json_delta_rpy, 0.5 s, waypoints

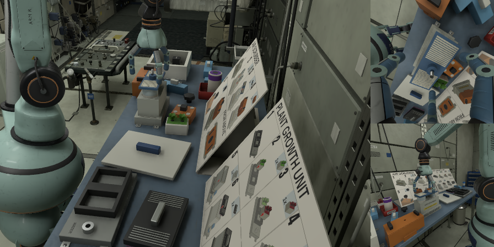R 304 -32 156, 0 0 -100, 79 -62 0, 120, tips 0 -68 147, 59 34 147, -59 34 146. Base. Camera -132 -975 573, 45 74 -51, 87 -50 3

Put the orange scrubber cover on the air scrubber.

{"arm": {"position": {"x": 34.9, "y": 74.8, "z": 17.5}, "rotation": {"roll": 0.1, "pitch": 0.4, "yaw": 0.5}, "grip": 0.84, "thumb": {"thumb_x": 0.0, "thumb_y": -0.9, "thumb_z": -0.3}, "index": {"index_x": 0.3, "index_y": 0.4, "index_z": -0.1}, "middle": {"middle_x": -0.4, "middle_y": 0.4, "middle_z": -0.2}}, "base": {"forward": -0.1, "left": -0.1, "turn_left": 0.0}}
